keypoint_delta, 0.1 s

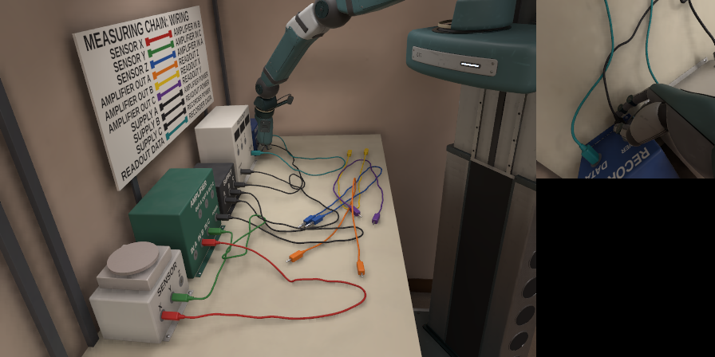R -62 523 1369, -17 63 76, -11 75 -65, 5, tips 18 40 122, 30 60 126, 0 59 125. Base. Camera 567, -4 44 90, 100 9 0

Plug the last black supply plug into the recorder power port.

R497497501498502499498494506t502531483i491479491m505482490 B500500500
